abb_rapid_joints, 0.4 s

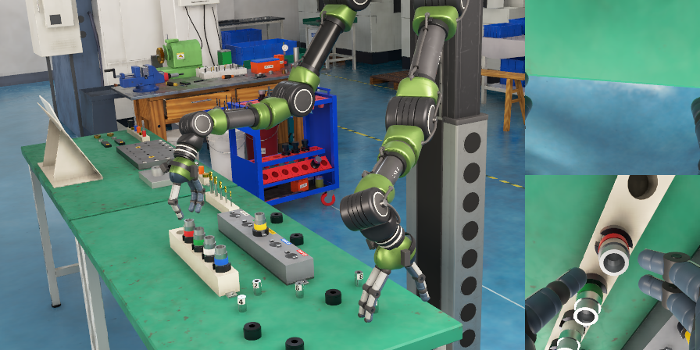R joints -12 33 61 15 -56 157, 710 -64 142, 0 0 -100, -86 -52 0, 41, tips 0 -30 145, 12 29 146, -12 29 146. L joints 38 40 38 -25 -110 -40, 487 588 86, 0 0 -100, -100 0 0, 126, tips 0 75 145, 12 -74 147, -12 -74 147. Torso joints 786. Base. Camera 1254 1670 781, -39 -87 -29, -90 43 -6
T_ROB_R: MoveAbsJ [-11.7,32.7,61.1,15.1,-56.3,156.7], vmax, fine, tool0;
T_ROB_R: g_MoveTo 41.5;
T_ROB_R: Set_thumb [0.0,-30.0,145.2];
T_ROB_R: Set_index [11.5,28.6,146.0];
T_ROB_R: Set_middle [-11.5,28.6,146.1];
T_ROB_L: MoveAbsJ [37.7,40.3,38.3,-24.7,-110.3,-39.7], vmax, fine, tool0;
T_ROB_L: g_MoveTo 126.1;
T_ROB_L: Set_thumb [0.0,75.2,145.4];
T_ROB_L: Set_index [11.5,-74.1,146.5];
T_ROB_L: Set_middle [-11.5,-74.1,146.5];
Set_torso [785.6];
Set_base [0.0,0.0,0.0];

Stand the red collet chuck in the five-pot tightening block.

T_ROB_R: MoveAbsJ [-11.8,32.7,58.2,15.6,-53.4,155.7], vmax, fine, tool0;
T_ROB_R: g_MoveTo 35.5;
T_ROB_R: Set_thumb [0.0,-25.0,144.2];
T_ROB_R: Set_index [11.5,25.6,146.0];
T_ROB_R: Set_middle [-11.5,25.6,146.1];
T_ROB_L: MoveAbsJ [37.6,40.4,38.2,-24.7,-110.3,-39.7], vmax, fine, tool0;
Set_base [0.0,0.1,0.0];
